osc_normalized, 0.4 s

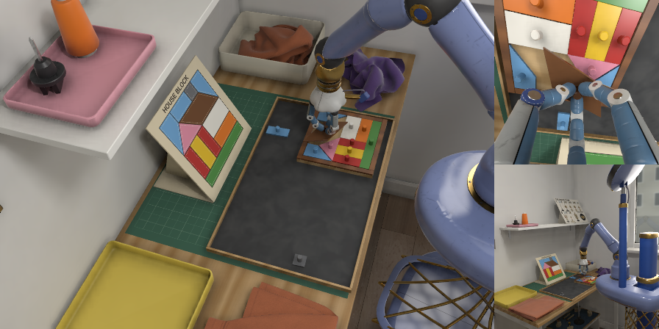R 516 -61 80, 0 0 -100, 14 99 0, 7, tips 0 -10 146, 10 6 146, -11 7 146. Base. Camera 134 822 1092, 38 -51 -77, -85 -52 -8

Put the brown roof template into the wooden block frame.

[0.005, -0.143, -0.001, 0.001, 0.000, 0.315, 1.00, 0.000, 0.000, 0.000, 0.000, 0.000, 0.000, 0.000, 0.000, 0.000, 0.000, 0.000, 0.000]
